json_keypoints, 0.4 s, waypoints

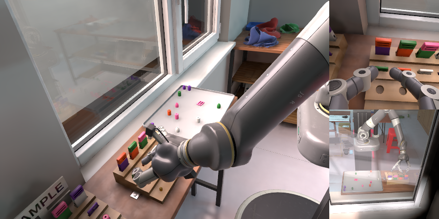R 542 361 85, 78 -6 -62, -5 -100 4, 19, tips 0 -22 175, 30 125 157, 0 20 178, -30 122 159. Camera 271 692 552, 40 -72 -56, -90 -44 -8
{"arm": {"points": [448.4, 368.5, 159.3, 543.5, 380.1, 84.5, 541.4, 341.5, 85.8], "thumb": [0.0, -22.4, 175.4], "index": [30.3, 124.8, 156.9], "middle": [0.0, 19.6, 177.7], "ring": [-30.3, 122.1, 159.4]}}

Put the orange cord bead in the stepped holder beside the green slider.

{"arm": {"points": [448.7, 367.0, 167.7, 543.9, 378.6, 92.9, 541.7, 339.7, 94.3], "thumb": [0.0, -22.6, 175.4], "index": [30.3, 124.5, 157.2], "middle": [0.0, 19.8, 177.7], "ring": [-30.3, 125.0, 156.4]}}
